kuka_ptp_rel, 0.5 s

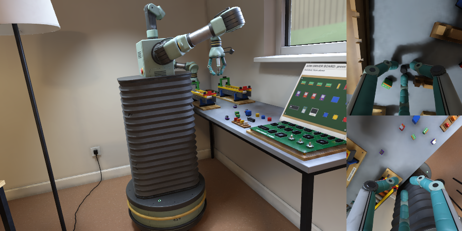R joints 114 41 -98 130 -103 102 44, 359 -159 969, 0 0 -100, -98 -20 0, 29, tips 0 -22 146, 20 11 147, -20 11 146. L joints 59 72 -73 94 -128 94 37, 432 480 746, 0 0 -100, 73 68 0, 29, tips 0 23 146, 20 -12 146, -20 -11 146. Torso joints 286. Base. Camera -253 -1479 1093, 23 94 -24, 96 -26 -10

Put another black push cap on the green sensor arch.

R: GRIP(29.6)
L: PTP_REL {A1 -0.01, A2 -0.01, A3 0.01, A4 -0.05, A5 0.01, A6 -0.01, A7 -0.03}
L: GRIP(22.5)
L: SET_thumb({thumb_x 0.0, thumb_y -3.4, thumb_z -0.9})
L: SET_index({index_x -4.0, index_y 2.9, index_z -1.4})
L: SET_middle({middle_x 4.4, middle_y 2.6, middle_z -1.5})
